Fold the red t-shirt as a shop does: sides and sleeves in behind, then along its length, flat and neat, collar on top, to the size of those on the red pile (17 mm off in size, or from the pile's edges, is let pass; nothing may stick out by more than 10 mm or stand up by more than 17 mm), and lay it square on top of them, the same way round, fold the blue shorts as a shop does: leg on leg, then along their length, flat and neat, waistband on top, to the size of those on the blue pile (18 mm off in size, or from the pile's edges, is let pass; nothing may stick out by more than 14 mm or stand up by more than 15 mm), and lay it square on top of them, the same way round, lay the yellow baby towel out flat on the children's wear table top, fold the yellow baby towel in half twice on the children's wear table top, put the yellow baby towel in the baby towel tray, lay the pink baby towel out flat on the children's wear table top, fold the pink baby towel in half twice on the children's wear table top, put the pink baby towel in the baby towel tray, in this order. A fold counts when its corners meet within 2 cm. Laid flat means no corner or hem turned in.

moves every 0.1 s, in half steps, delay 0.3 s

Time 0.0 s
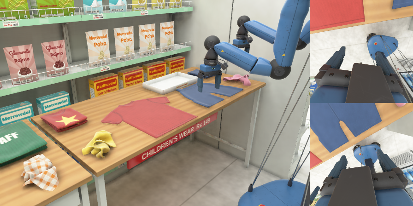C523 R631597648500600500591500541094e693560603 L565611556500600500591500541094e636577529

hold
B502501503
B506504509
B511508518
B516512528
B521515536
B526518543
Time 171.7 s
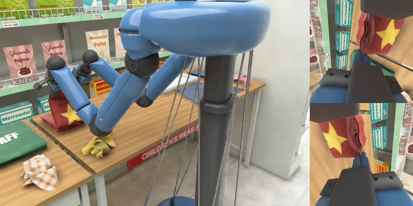C523 R392611565450579535444440557006e482616546 L371611544465579550556560443006e440620484

R494504504 L496502505
R499500502
hold
hold
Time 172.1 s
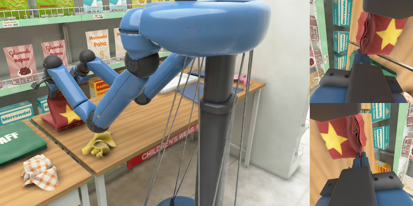C523 R389613567452582533442443558006e481614547 L369613547468582548558557442006e438618486

hold
hold
R496504507499500497500 L494504504497500497500
R490508511496500494500 L490508511495500496500
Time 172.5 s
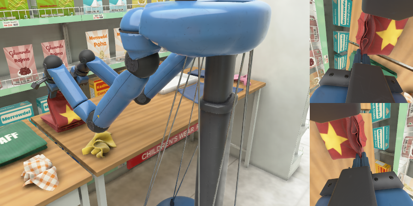C523 R389613567452581533442443558006e481614547 L369613546467582548558557442006e438618486

R485510514494500494500 L487510515496500494500
R484514516494500494500 L484514516496500494500
R483516520494500494500 L482516517494500494500
R483516520494500494500 L482516517492500493500
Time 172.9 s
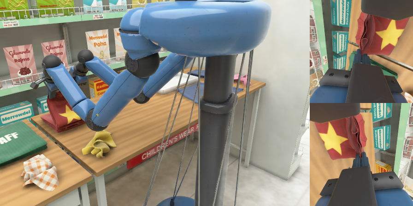C523 R387615569455584531441446560006e479612549 L367614549470584546559554440006e436616488

R483518520492500493500 L481518519492500493500
R481520519492500493500 L479522518492500493500
R478524520492498491500 L478524520492498491500
R478524520491500490500 L478524520492498491500
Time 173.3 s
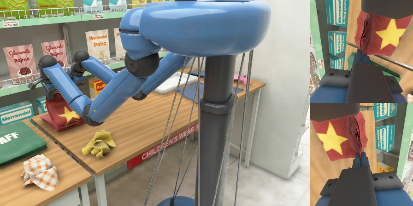C523 R383619574459587526438452562006e475608552 L362618553474588541562547437006e433611491

R480526521490500492500 L481526519490500492500
R481528519490500492500 L481528519490500492500
R483528520492500491500 L481528519492500491500
R484528518492500491500 L481528519492500491500
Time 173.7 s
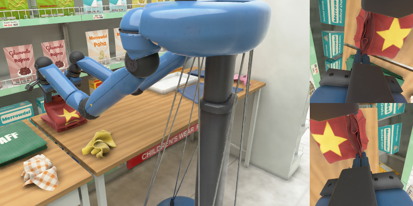C523 R377625579466592519435462566006e471603556 L357625558481592534565538435006e428605495

R484530516492500493500 L484530516492500493500
R486530516492500493500 L485528514492500493500
R487528513492500493500 L487528513492500493500
R490526511492500493500 L490526511494500494500
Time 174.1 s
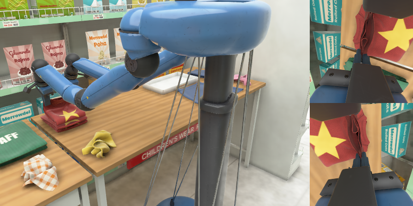C523 R373633583472595513433470568006e467597560 L353632562487595528568529432006e424597499

R490524509494500494500 L490524509494500494500
R491522508496500494500 L493522508494500494500
R494520504496500494500 L494520504495500496500
R497518503495500496500 L497516503497500497500
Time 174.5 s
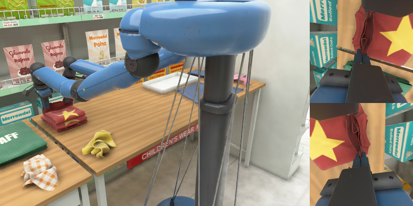C523 R371638585476597509431477569006e463589563 L350638564492597524569523431006e420587503

R499510502 L499508502
L500500500498500499500
hold
R500502500
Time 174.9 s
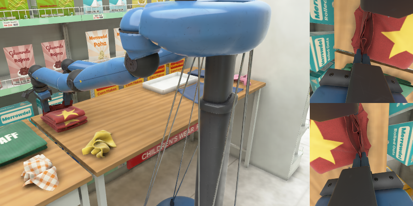C523 R370641586479598506431481570006e461583565 L350641565494598521569519431006e417579505

hold
L500500500
hold
R503492499502500501500 L503492499502500501500
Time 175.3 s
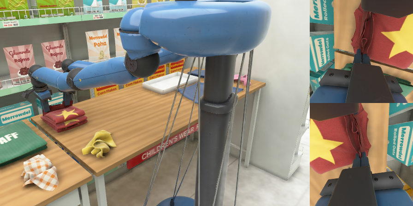C523 R370641586479598506431481570006e461583565 L350641565494598521569519430006e417579506

R506482496503500503500 L506482496503500503500
R507474492504500506500 L507476492504500506500
R510470489506500506500 L508470490506500506500
R513468487508500507500 L510468489508500507500
R513468487508500507500 L513468487508500507500
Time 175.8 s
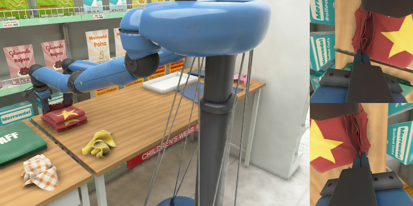C523 R371639586477597508431478569006e463589564 L350639564492597522569521431006e420586503

R513466487508500507500 L515466486508500509500
R515462486509500510500 L516462484509500510500
R519462481509500510500 L519462481509500510500
R522462478511500510500 L522462478509500510500
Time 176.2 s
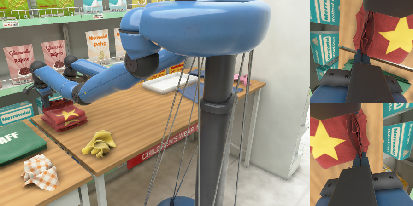C523 R373632583472595513433470568006e467596560 L353631562487595528568530433006e424597499

R525462477511500510500 L525462477511500510500
R525462475511500510500 L527462475511500510500
R528462474513500513500 L528462474511500510500
R529462472513500513500 L530462472511500512500
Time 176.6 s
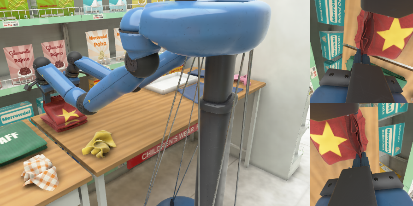C523 R378622578463590522436458564006e472604556 L358622557478590537564542436006e429606495

R531464470511500510500 L531462470511500512500
R532464468511500510500 L531464470513502513500
R532466468513500513500 L532468468513502513500
R532470467513500513500 L532470467511500510500
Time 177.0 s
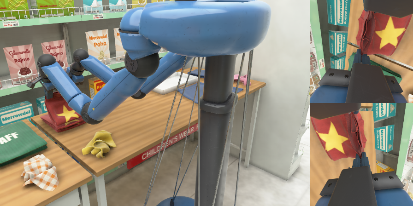C523 R384615572456585529440448561006e477610550 L364614551471585543561552440006e434613489

R535472465513500511500 L534474467511500510500
R534474467511500510500 L535478465511500510500
R534478467509500510500 L535480465509500510500
R533480465509500510500 L534480467508500509500
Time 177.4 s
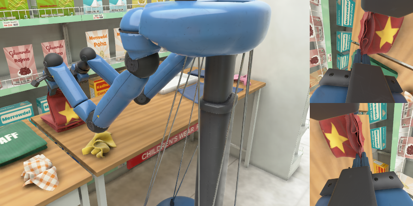C523 R392607564448577537445436554006e483616544 L372606543463577552555564445006e440620484

R533482465508500509500 L534482467508500509500
R535486465508502507500 L534484467508500507500
R532492467508502507500 L532490467508500507500
R530496468506500506500 L532496468506500506500
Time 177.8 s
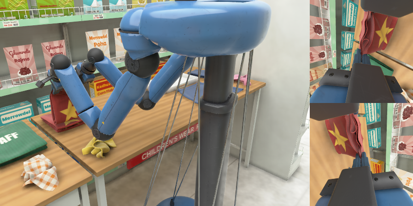C523 R399603557443571541450430550006e488620539 L379603536458571556550570449006e446625478

R529498470505500504500 L529500470
R529504472503500503500 L526504473501500503500
R525506475 L525506477
R524508479 L524508479502502501500
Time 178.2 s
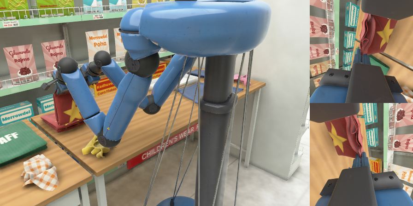C523 R406601550440566545453425547006e494623535 L386601529455566560547575453006e452630473

R516504484502500501500 L516506484
L506502494502500501500
R500500500
hold
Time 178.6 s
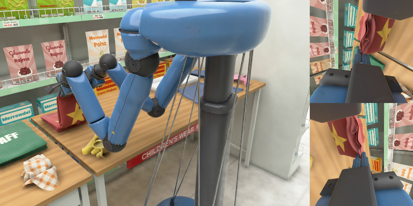C523 R412603544439564546454424546006e498625533 L392602523454565561546576454006e457632469

hold
L500500500
hold
hold
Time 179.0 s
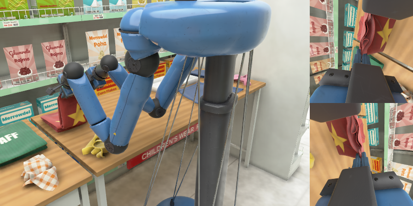C523 R412603544439564546454424546006e498625533 L392603523454564561546576454006e457632469

R499508502500500500500 L497506501
R497516503499500497500 L497514503498500499500
R494516504497500497500 L496516505497500497500
R494512506497500497500 L494514506497500497500
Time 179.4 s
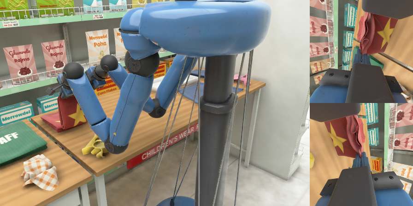C523 R412603544439564546454424546006e498626533 L392603523454564561546576454006e458632468

R490508509497500497500 L489508509497500497500
R487504515497500497500 L485504514497500497500
R483504520497500497500 L482504517495500496500
R480504523495500496500 L480502521
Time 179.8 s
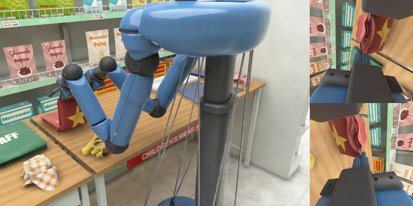C523 R410606546441567544452426548006e498625534 L390606525456567560548574452006e457632469

R477502524495500496500 L477502524497500497500
R475502523497500497500 L475502525495498496500
R475504525495500496500 L477504524495498496500
R477506524493500496500 L478506522496500494500
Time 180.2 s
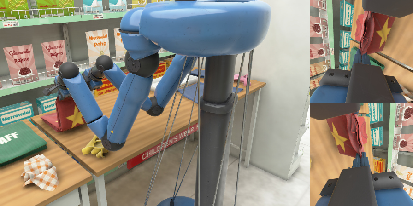C523 R406607550443571542450430550006e494623537 L385607530458570557550571450006e452630473

R477506524494500494500 L477506524494500494500
R477508524496500494500 L477508524494500494500
R477510524494500494500 L477510524494500494500
R477510524494500494500 L475510523494500494500
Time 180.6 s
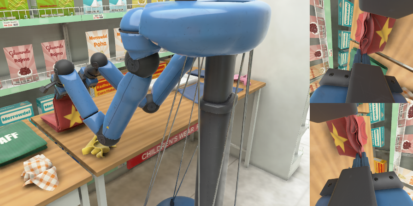C523 R401609555446574539448433553006e489620540 L380609534461574554553567447006e447626478

R477510526494500494500 L477510524494500494500
R477514524492498493500 L477512524494500494500
R477514524492500493500 L475514523492500493500
R477514524492500493500 L475516523492500493500
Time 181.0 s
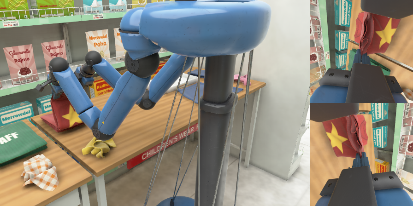C523 R395612562450579535444440557006e484617544 L374611541465579550557560444006e442622482

R476516521492500493500 L478518522492500493500
R478520522492500491500 L478518522492500493500
R478520522492500491500 L478520522492500491500
R480522521492500493500 L478522520492500491500
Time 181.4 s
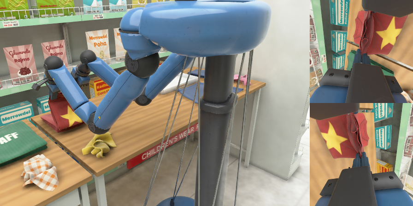C523 R390615566454584530441446560006e480613548 L369615545469584545560554440006e438617486

R480522521492500493500 L481522519492500493500
R481524519492500493500 L481522519492500493500
R483522520492500493500 L481522519492500493500
R484522518492500491500 L484522518492500493500
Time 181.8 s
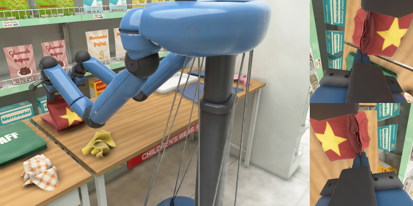C523 R384621572461589525437455563006e476609552 L364620551476589539563545437006e433612490

R484520518492500491500 L484522516492500491500
R484522516492500493500 L484522516492498491500
R484522516492500493500 L486522516492498493500
R486522516492500493500 L487522515492500493500
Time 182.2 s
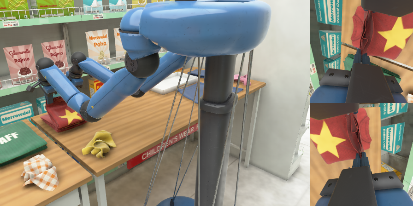C523 R380626576467592519435463566006e472605556 L360626555482592534565537434006e429607494

R487522513492500493500 L487522513494500494500
R488520511494500494500 L488520511494500494500
R490520509494500494500 L488520511494500494500
R490518509494500494500 L490518509494500494500
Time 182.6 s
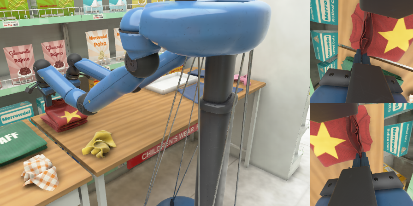C523 R377631579471595514433470568006e469599559 L357630558486595529568530433006e426601498

R493518508492498493500 L493518508494500494500
R494516506492500493500 L494516506494500494500
R496516505494500494500 L494516506494500494500
R496516505494500494500 L494516504494500494500
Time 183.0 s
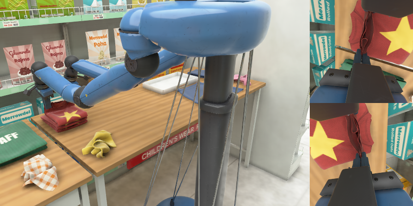C523 R375635581476597509431477569006e466594562 L354635560491597524569523431006e423594501

R496514505496500494500 L497514503493500496500
R497512501495500496500 L499510504495500496500
R500506500 L499504502497500497500
R502500501499500497500
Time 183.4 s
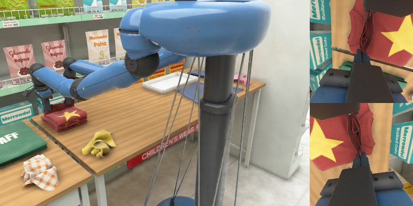C523 R374639583481598504430484570006e463588564 L353639562496598519570516430006e419586504

hold
hold
hold
R500500500
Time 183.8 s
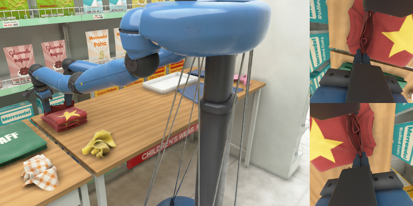C523 R373640583483599502430486570006e462586564 L353640562498599517570514430006e418583504

hold
hold
L500500500
hold
hold
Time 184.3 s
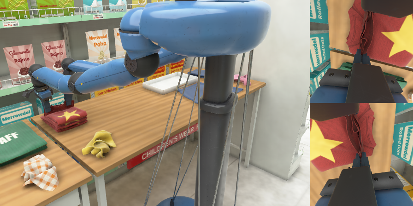C523 R373640583483599502430486570006e462585564 L353640562498598517570514430006e419583504

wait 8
R500500500500500500508
R500498500500500500514 L502498501500500500504
R500498500501500503504 L499496502502500501500
R499498502501500503510 L499496502502500501510
R497498503 L497496501
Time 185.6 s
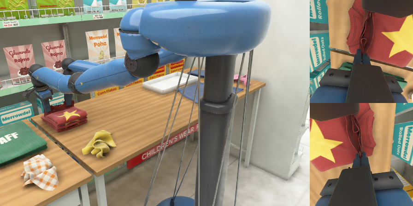C523 R373640583483599502430486570006e462585564 L353640562498598517570514430006e419583504

R496494505502500501508 L497496503501500503507
R496494505 L496496505
R495496503501500503504 L496496505501500503504
R494496506504500506500 L493494508505500504500
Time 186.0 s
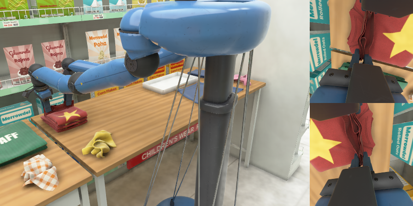C523 R373640584482598503430485570023e462586564 L352639563497598519570516430023e419583504

R493496508508500507500 L493496508506500506500
R488494511508500509500 L488494511508500509500
R484492516509500510505 L485492514509500510505
R483494520511500510500 L484494518511500510500
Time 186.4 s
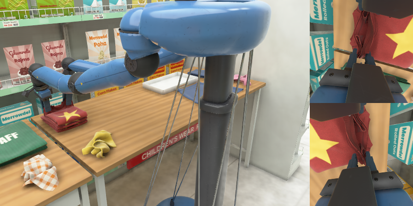C523 R371639585478597507431480569027e462587564 L351639564494597521570520431027e419584504

R481494519511500510500 L481496519511500510500
R481496519511500512500 L480496521511500512500
R478496520511500512500 L478494522513500513500
R477498524513500513500 L477496524513500513500
